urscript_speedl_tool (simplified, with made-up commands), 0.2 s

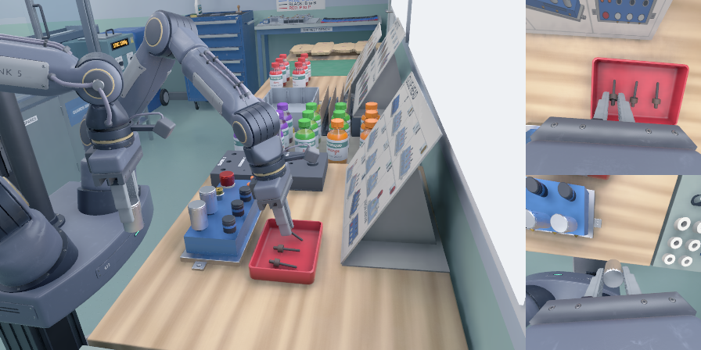R -252 353 627, 0 100 0, 0 0 -100, 33. L 14 477 735, 20 98 -5, -23 0 -97, 15. Base. Camera 475, -3 44 90, 100 7 0

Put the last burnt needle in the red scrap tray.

right: speedl(in_tool([0.000, 0.000, 0.000, 0.00, 0.00, 0.00]), a=5)
right: rq_move(255)
left: speedl(in_tool([-0.025, 0.000, 0.034, -0.02, -0.09, -0.01]), a=5)
left: rq_move(185)
set_base([0.000, 0.000, 0.00])
